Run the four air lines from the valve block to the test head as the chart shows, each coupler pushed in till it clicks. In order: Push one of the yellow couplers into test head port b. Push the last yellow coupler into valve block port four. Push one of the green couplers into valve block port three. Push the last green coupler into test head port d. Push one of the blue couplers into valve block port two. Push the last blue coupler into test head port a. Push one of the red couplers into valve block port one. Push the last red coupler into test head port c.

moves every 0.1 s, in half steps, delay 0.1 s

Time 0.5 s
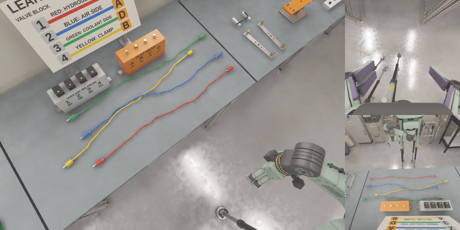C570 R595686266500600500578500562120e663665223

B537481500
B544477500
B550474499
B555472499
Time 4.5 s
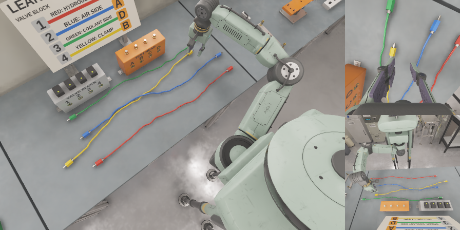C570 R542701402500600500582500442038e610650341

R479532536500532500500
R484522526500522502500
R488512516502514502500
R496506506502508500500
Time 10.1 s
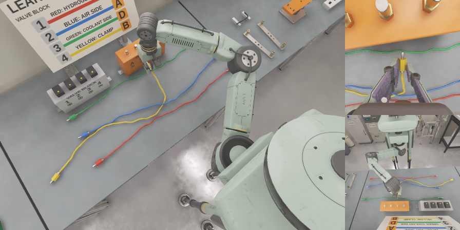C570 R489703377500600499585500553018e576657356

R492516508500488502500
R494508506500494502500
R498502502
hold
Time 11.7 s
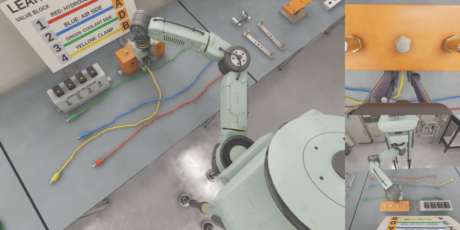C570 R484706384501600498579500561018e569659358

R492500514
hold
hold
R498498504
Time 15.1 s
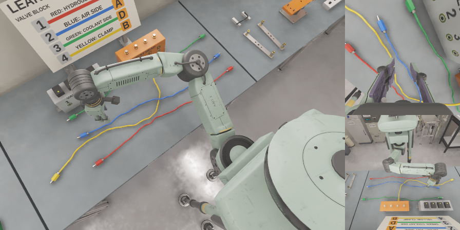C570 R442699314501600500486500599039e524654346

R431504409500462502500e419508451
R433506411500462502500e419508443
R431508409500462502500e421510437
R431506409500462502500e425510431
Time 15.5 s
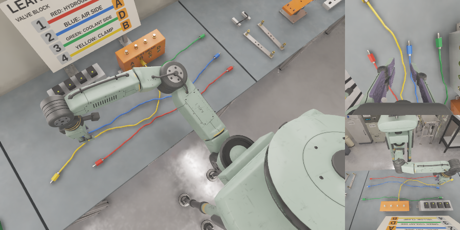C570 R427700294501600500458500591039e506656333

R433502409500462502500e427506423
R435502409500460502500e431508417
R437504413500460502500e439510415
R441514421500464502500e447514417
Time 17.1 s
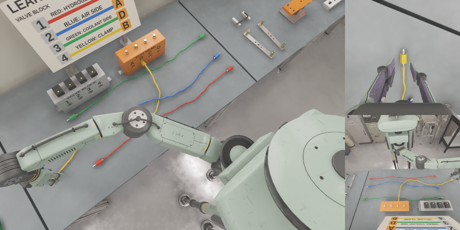C570 R401709261500600501417499556039e482664299

R498544504498496500500
R498536502
R498522502
R500510500
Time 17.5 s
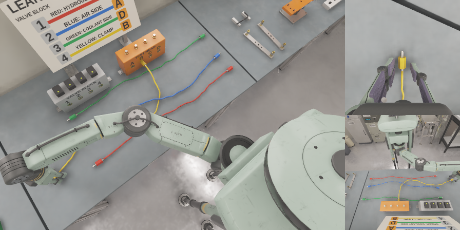C570 R401716262500600500416500554039e481668301

R500504500
hold
R500502500500500500461
hold
hold
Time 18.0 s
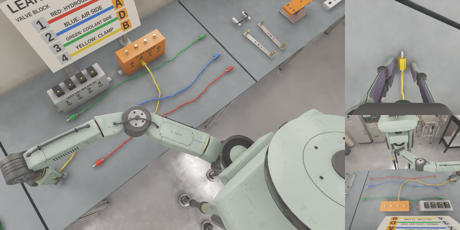C570 R401717261500600500416500554036e481668301

hold
hold
hold
hold
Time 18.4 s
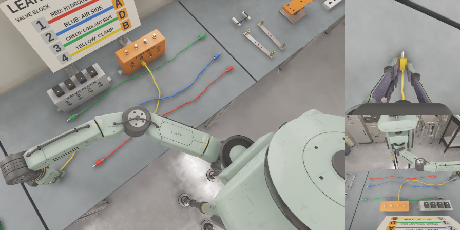C570 R401717262500600500416500554018e481668301

hold
R500498502
R500488502e502484498
R500476504500504500500e502480496
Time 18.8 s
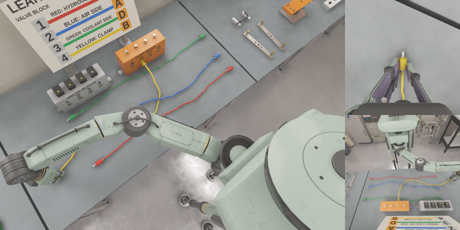C570 R401717262500600500416500554017e482667301

R508460520500512500500
R519448536500520500500
R529446550500528500500
R533452554500532498500
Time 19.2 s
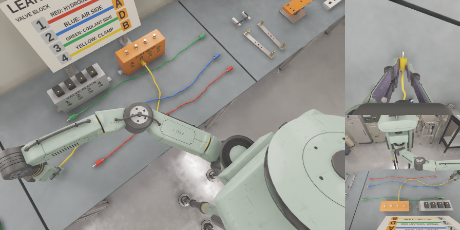C570 R403707267499600500423499563017e485662307

R527464544500526498500
R518476528500518498500e516480520
R508488512
hold
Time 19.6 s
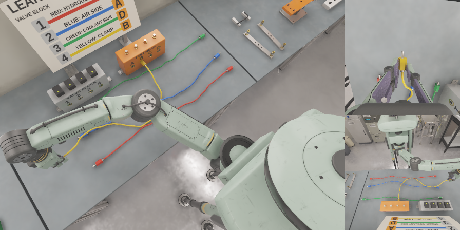C570 R408700275500600500435500576017e489658312

hold
hold
R500500500500502500500
R502500504500504500500
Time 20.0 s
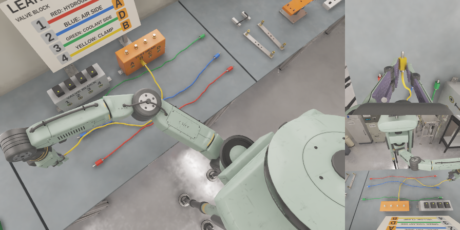C570 R409700275500600500435500576017e489658312

R506500514500508500500
R514498530500516500500
R525498546500526500500
R531498556500534500500
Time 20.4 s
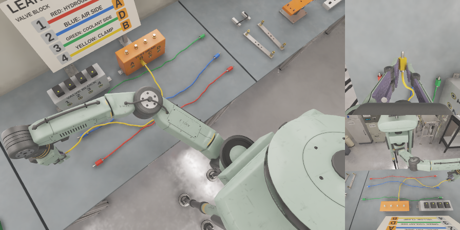C570 R410700278500600500440500580017e491658315

R535498560500538498500e541490549
R537498561500540498500
R535498560500540498500
R535500560500540500500
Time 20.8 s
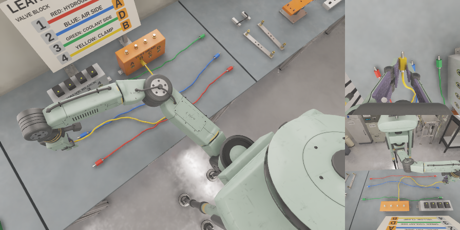C570 R418700293500600500468500595017e501656328

R539502561500540500500
R539502561500538498500e547492539
R537500561500538498500e544488533
R537500561500538498500e546492533
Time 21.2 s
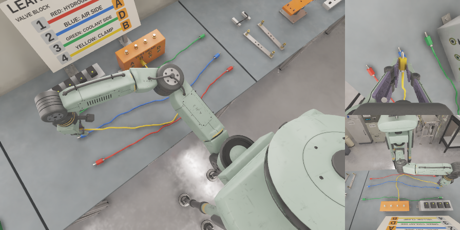C570 R426700306500600500497500600017e511655337

R539500561500540500500e548494533
R539498561500540500500e546492529
R539496561500540498500e548492527
R539496561500538498500e546496525
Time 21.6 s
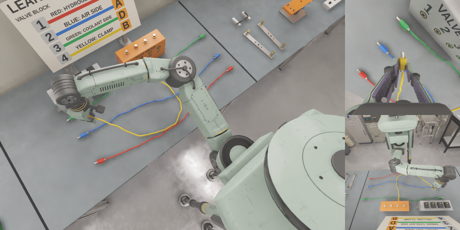C570 R434700318500600500523500597017e519654343

R537500561500538500500e546496523
R537500563500538500500e546496521
R535500566500538498500e544494517
R529506562500540498500
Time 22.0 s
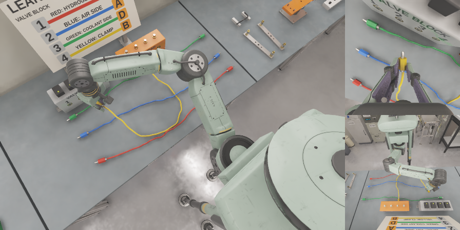C570 R443700333500600500553500585017e532652349

R521514548500540500500
R511522536502536500500
R498526526502530500500
R490524518500522500500
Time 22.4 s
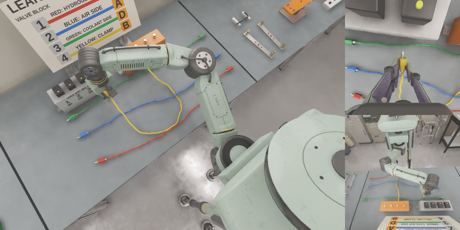C570 R447703343500600500575499566017e535654351

R490516510500512500500
R494508506
hold
hold
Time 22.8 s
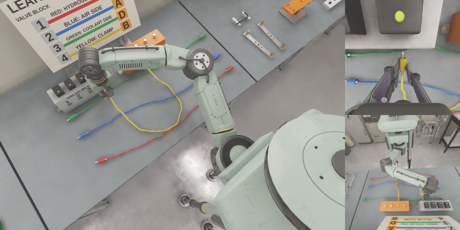C570 R445706345501600500580499560017e534655351

hold
hold
hold
R500500498
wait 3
R494500506
R486502514500498500500e490498494
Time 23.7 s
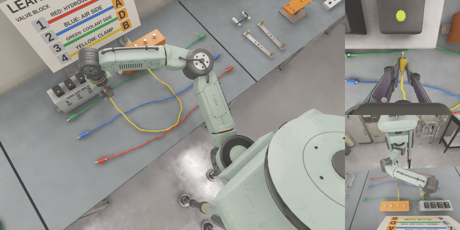C570 R445706345500600500580499560017e534655351

R484502516
R486498516
R486498516
R486500518
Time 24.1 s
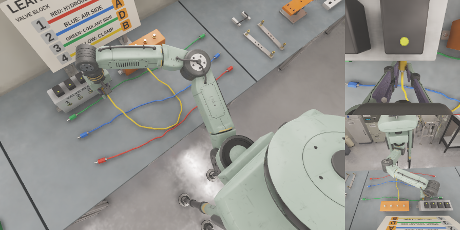C570 R442706348501600500579499561017e531656350

R486500518
R486500516
R486500516
hold
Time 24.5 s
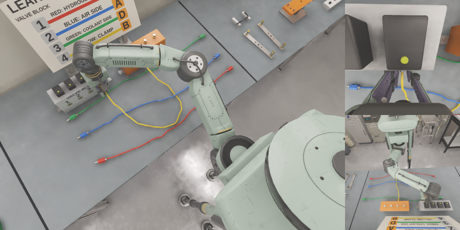C570 R440706350502600499579499561017e529657349

R490500510
hold
R494500506
R498500502
hold
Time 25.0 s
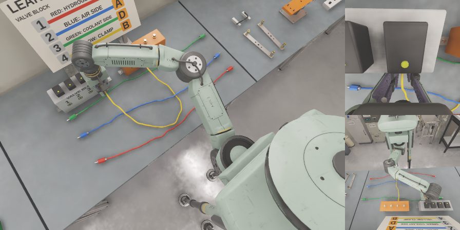C570 R440706350501600500579499561017e529657349

R498498502
hold
hold
R498498502500500502516
hold
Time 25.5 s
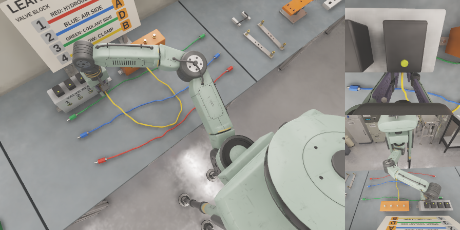C570 R440706350501600500579499561019e529657349

R498500500
hold
hold
hold
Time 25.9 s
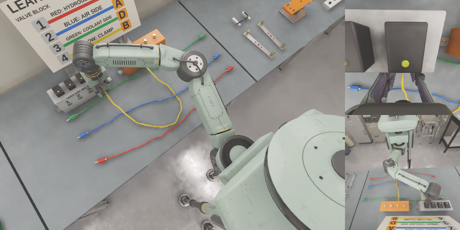C570 R440706350500600500579500561033e529657349

R502496500
R504486498500498500500
R508476492500494500500
R512472484502486498500e506480496
R514472478502478498500e508480496
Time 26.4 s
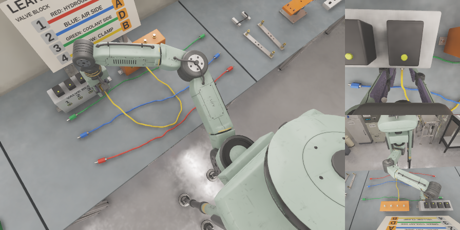C570 R441703349500600500577500564033e530654349

R514474474502470498500e506484496
R506482474502464498503e498490496
R494490474502462496500e486496492
R480496474502460498500e474500488
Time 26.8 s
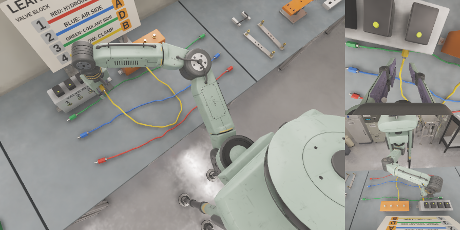C570 R443698344501600502560497580034e530652348

R470500474504460498496
R464500477504462498500
R462502475504462498500
R460506477504460500500
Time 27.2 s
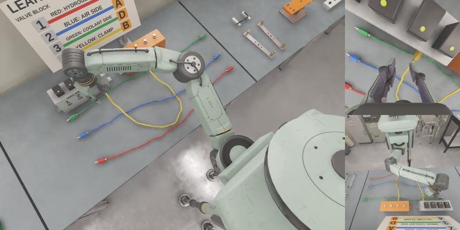C570 R436698338502600505534494594032e522653344

R462506479504460500500
R462506477504462500500e468502478
R460506477504462500500e468500476
R460506475504460500500
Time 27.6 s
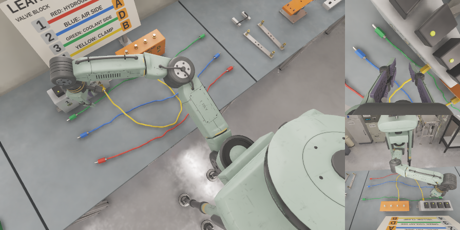C570 R427699333501600509505491599032e514654339

R462508477504460502500
R466510478504462502500
R466510480504462502500
R464514483504462502500
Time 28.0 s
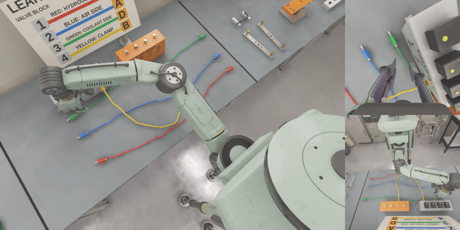C570 R419701329498599511475489596032e508657335

R466516484504462502500e484506486
R468516482504462502500
R472514484502466502500
R478514486502472502500
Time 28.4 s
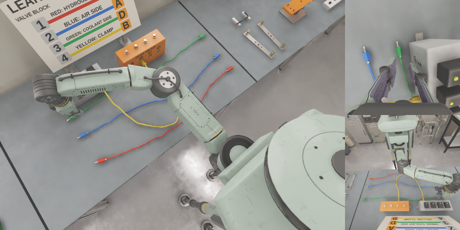C570 R412704325493599512450486585032e504659332

R484510494502482502500
R492506496500490502500
hold
hold
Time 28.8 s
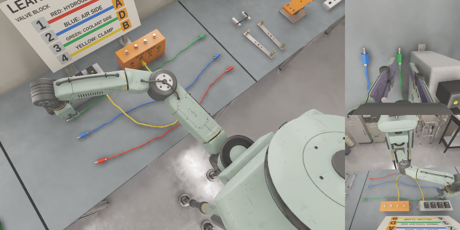C570 R409706323491599512440485578032e503660332

hold
R500510498
R502524498
R504538502
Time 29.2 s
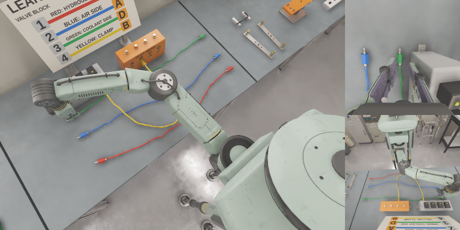C570 R409708323491599512440485578032e503661333

R504546504e506516512
R502538502
R500520500
R500508500
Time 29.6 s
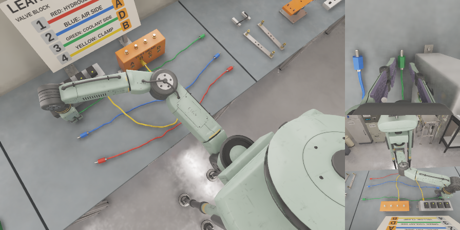C570 R410716324491599512440485579032e504664334

hold
R500504500502500500468
hold
R500504500500500500500
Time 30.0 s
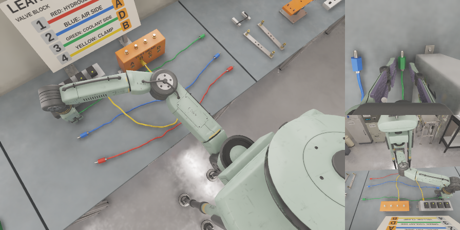C570 R410716323491599513440484578026e504664334

hold
hold
hold
hold
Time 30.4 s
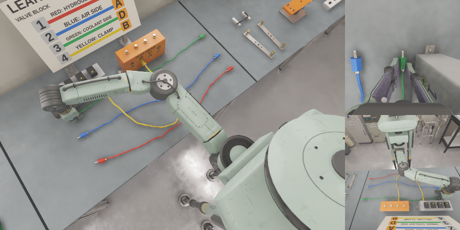C570 R410716324491599512440485578017e504664334

hold
R500498500
R500490500
R504478502500502500500
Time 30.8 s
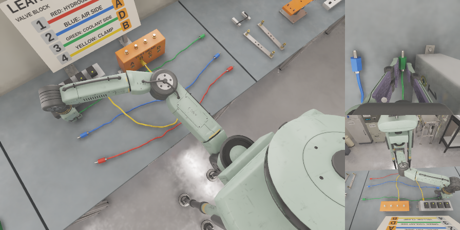C570 R410716324491599512440485578017e504664334

R518460506500512500500
R534446512498520500500
R546444517498528498500e532464516
R552452521496532496500e536466517
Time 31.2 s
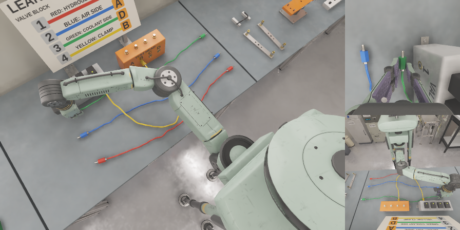C570 R416706326492599513451485586017e509659337

R542464517496528498500
R526476512498518498500
R512490506
R504498502
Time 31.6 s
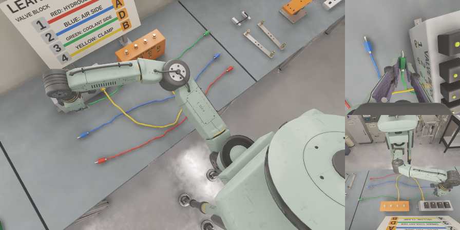C570 R423700328495599512464487592017e513655339

hold
R500500500500502500500
hold
R500500500500500500500
hold
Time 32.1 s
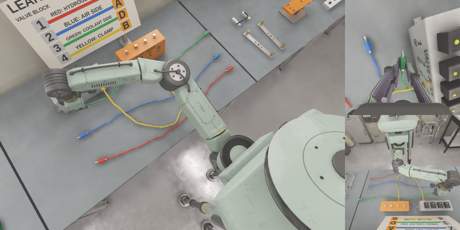C570 R423700328495599512465487593017e513655339

R502500502500504500500
R506500504500510500500
R512500506498520500500
R518500506496528498500
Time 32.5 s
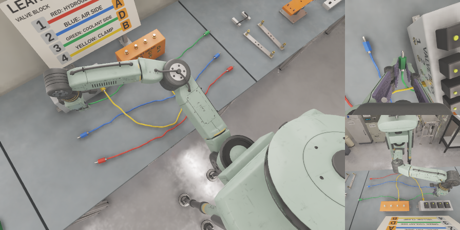C570 R424700329496599512472488595017e514655340

R522500508496534498500
R522498510496538498500e516490506
R524498510496538500500
R524498508496538500500
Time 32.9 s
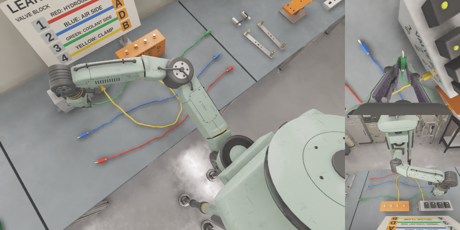C570 R429700331500600509498491600017e517654341

R526498508496540500500
R524498508496540500500
R522498508496540500500
R518500508496538500500e516492506
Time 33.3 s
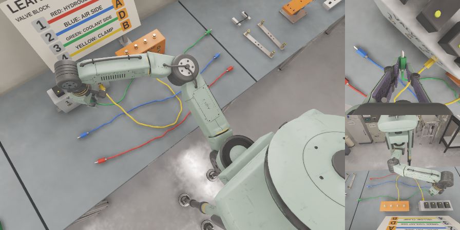C570 R434699333501600506528494596017e521654344

R512504508496538500500e514492504
R508506508496538500500
R502510508496538502500
R498512508496540502500
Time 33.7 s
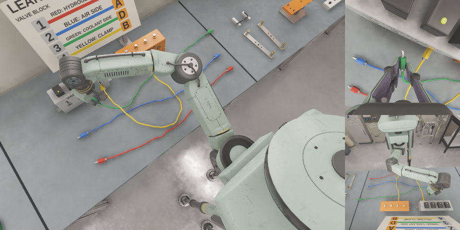C570 R436700334502600503551496586017e523653345

R496514506496538502500
R496516504498536502500e504500502
R496516506498532502500
R496512506498524502500
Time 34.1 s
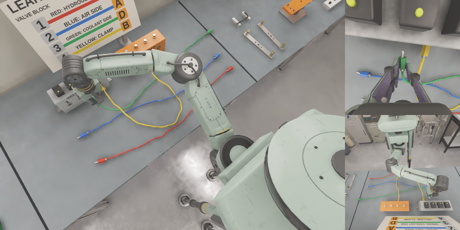C570 R436704335501600501573499568017e524654346

R496510508500514502500
R496506506500506502500
R498502502
hold
